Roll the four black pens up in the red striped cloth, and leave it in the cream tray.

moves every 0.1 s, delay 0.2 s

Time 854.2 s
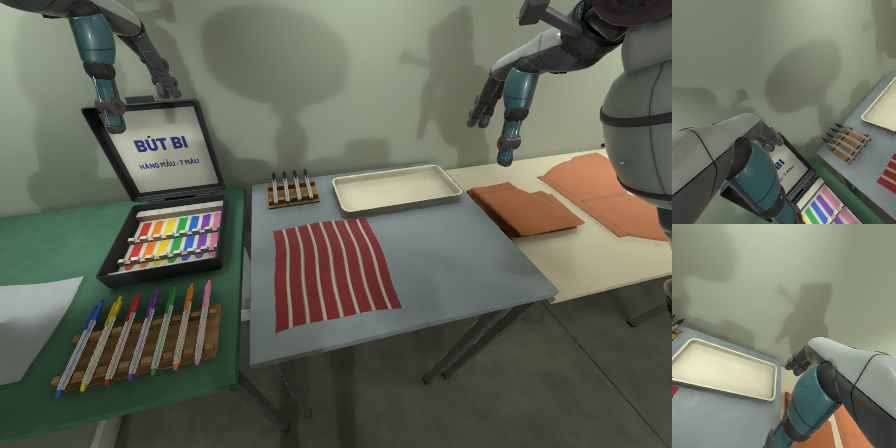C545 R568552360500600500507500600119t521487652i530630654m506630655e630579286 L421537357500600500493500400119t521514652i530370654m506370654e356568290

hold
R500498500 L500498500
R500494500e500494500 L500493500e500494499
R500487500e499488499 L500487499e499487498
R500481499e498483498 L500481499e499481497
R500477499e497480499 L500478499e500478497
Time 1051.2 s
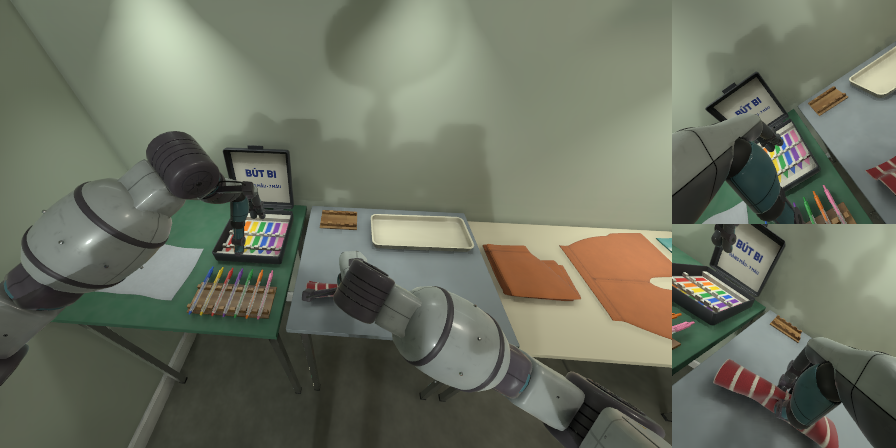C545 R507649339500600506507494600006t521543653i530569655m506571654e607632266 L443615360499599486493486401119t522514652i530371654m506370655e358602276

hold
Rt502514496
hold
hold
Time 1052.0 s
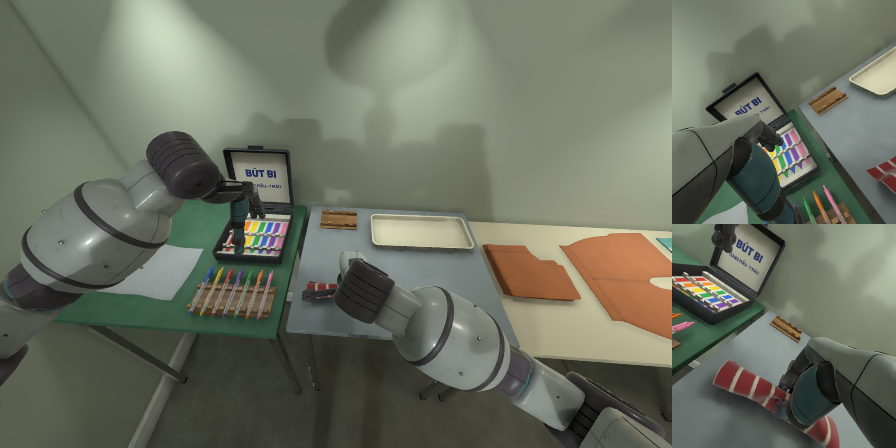C545 R507649339500600506507494600006t521544653i529569655m506571654e607632266 L443615360499599486493486401119t522514652i530371654m506370655e358602276

hold
hold
hold
hold
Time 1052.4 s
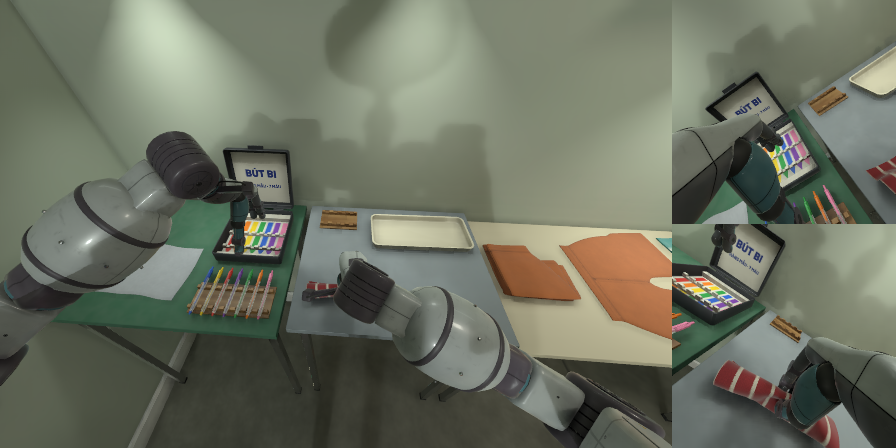C545 R507649339500600506507494600006t521544653i529569655m506571654e607632266 L443615360499599486493486401119t522514652i530371654m506370655e358602276

hold
hold
hold
hold
hold
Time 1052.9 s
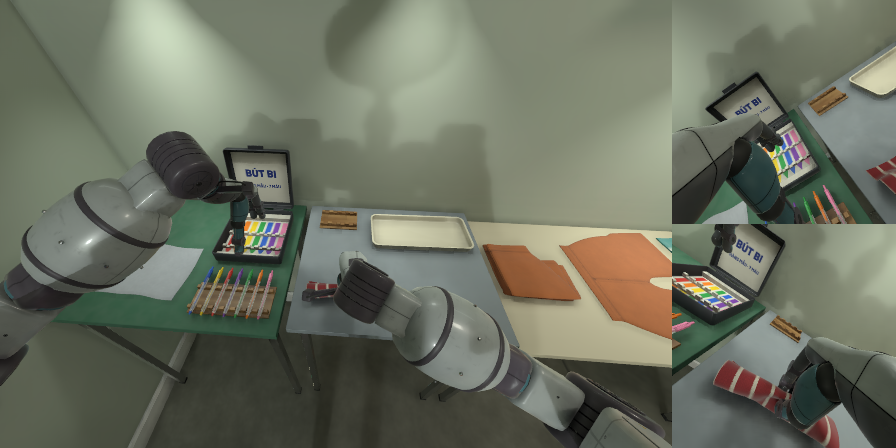C545 R507649339500600506507494600006t521544653i529569655m506571654e607632266 L443615360499599486493486401119t522514652i530371654m506370655e358602276

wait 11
R500497500
R501494501
R500493500
R500494500
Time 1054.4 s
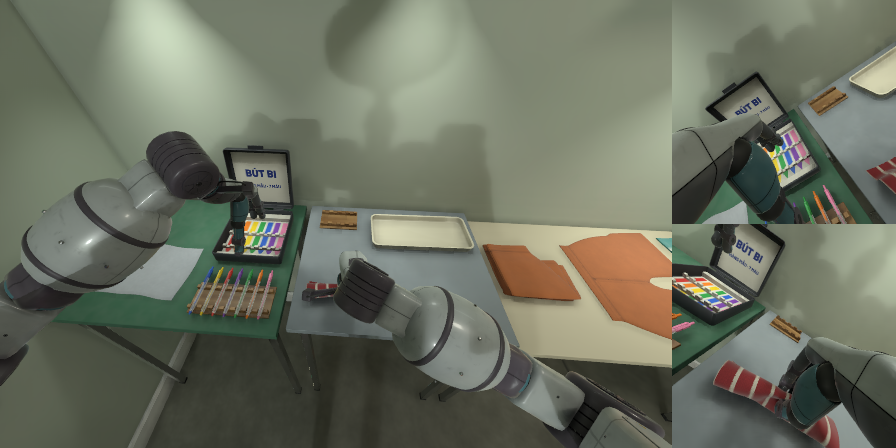C545 R507648340500600506507494600006t521544653i529569655m506571654e606632267 L443615360499599486493486401119t522514652i530371654m506370655e358602276

R500496499
hold
hold
hold
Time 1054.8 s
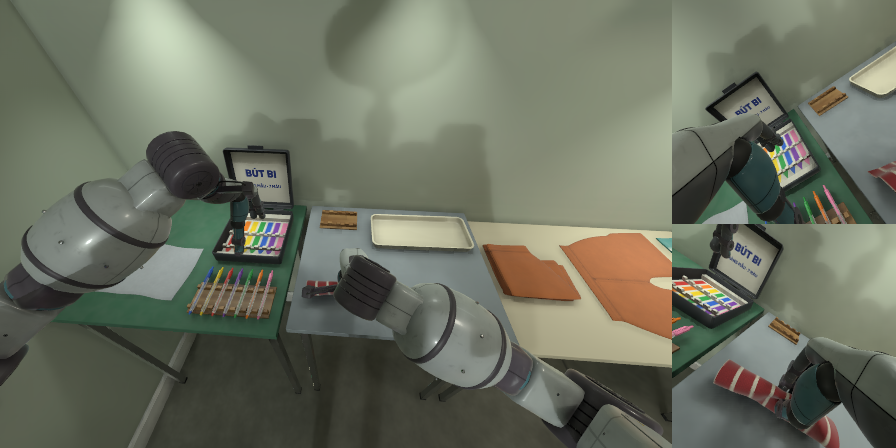C545 R507646339500600506507494600006t521544653i529569655m506571654e606632267 L443615360499599486493486401119t522514652i530371654m506370655e358602276

hold
hold
hold
hold
